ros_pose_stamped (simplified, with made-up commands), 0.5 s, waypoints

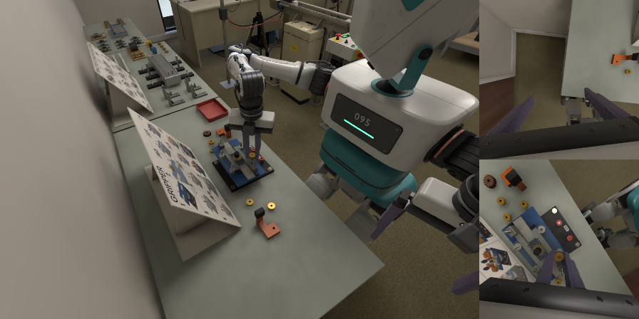R 390 -185 98, 0 0 -100, -71 71 0, 22. L 346 293 207, 0 0 -100, 23 -97 0, 128. Base. Camera 684 266 651, -32 -60 -73, -85 52 -5
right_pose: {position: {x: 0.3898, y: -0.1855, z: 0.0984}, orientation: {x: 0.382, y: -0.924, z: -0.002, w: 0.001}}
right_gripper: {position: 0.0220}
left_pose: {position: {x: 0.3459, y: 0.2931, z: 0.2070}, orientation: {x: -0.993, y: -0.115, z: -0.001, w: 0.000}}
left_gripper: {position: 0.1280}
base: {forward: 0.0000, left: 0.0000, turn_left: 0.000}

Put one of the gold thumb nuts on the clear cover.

right_pose: {position: {x: 0.3902, y: -0.1858, z: 0.0980}, orientation: {x: 0.143, y: -0.990, z: -0.002, w: -0.001}}
right_gripper: {position: 0.0005}
left_pose: {position: {x: 0.3456, y: 0.2928, z: 0.2071}, orientation: {x: -0.993, y: -0.115, z: -0.001, w: 0.000}}
base: {forward: -0.0001, left: 0.0000, turn_left: 0.000}
